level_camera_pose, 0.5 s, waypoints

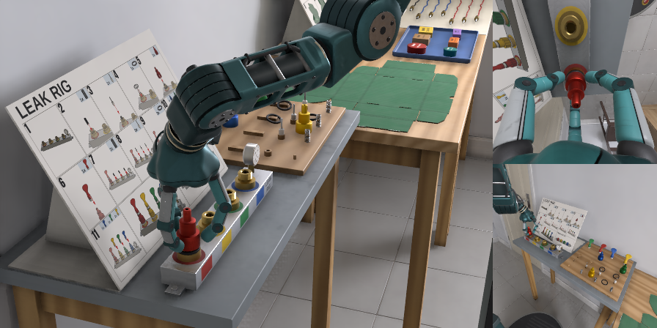R -89 548 914, 0 100 0, 58 0 -82, 38, tips 0 -27 153, 24 14 153, -23 13 153. Base. Camera 605, 0 43 90, 100 0 0
R478637479500600500558500418038t500500500i500500500m500500500 B500500500

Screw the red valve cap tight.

R478637479500600500600500500044t500498500i502501500m497502500
